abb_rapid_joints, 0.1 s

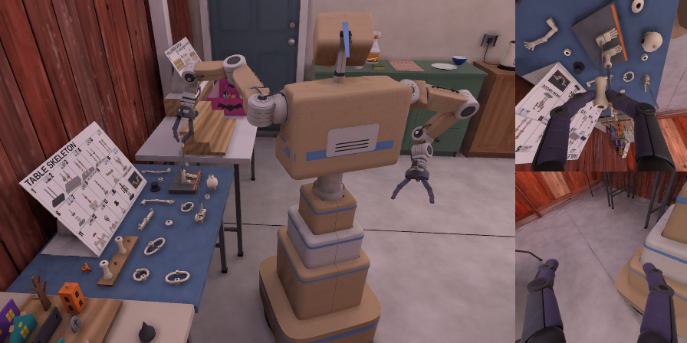R joints -37 81 -30 118 -62 14 71, -113 -325 54, -65 56 -51, 74 62 -26, 126, tips 0 -74 146, 0 74 147. L joints 107 -2 106 72 67 44 -117, 361 549 219, -35 30 -89, -64 -77 -1, 9, tips 0 13 145, 0 -13 146. Torso joints 437. Base. Camera -1024 586 881, 82 -23 -53, -27 -96 -1
T_ROB_R: MoveAbsJ [-36.6,80.8,-30.3,118.1,-62.1,14.0,71.0], vmax, fine, tool0;
T_ROB_R: g_MoveTo 126.1;
T_ROB_R: Set_thumb [0.0,-74.4,146.1];
T_ROB_R: Set_index [0.0,73.7,146.7];
T_ROB_L: MoveAbsJ [107.0,-1.6,105.7,72.2,66.6,43.8,-116.8], vmax, fine, tool0;
T_ROB_L: g_MoveTo 9.3;
T_ROB_L: Set_thumb [0.0,12.7,145.3];
T_ROB_L: Set_index [0.0,-13.2,146.1];
Set_torso [437.2];
Set_base [0.0,0.0,0.0];

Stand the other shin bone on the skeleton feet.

T_ROB_R: Set_index [0.0,73.6,146.8];
T_ROB_L: MoveAbsJ [105.8,-2.0,105.7,72.6,65.8,42.3,-116.7], vmax, fine, tool0;
T_ROB_L: g_MoveTo 0.0;
T_ROB_L: Set_thumb [0.0,1.1,140.4];
T_ROB_L: Set_index [0.0,4.5,138.0];
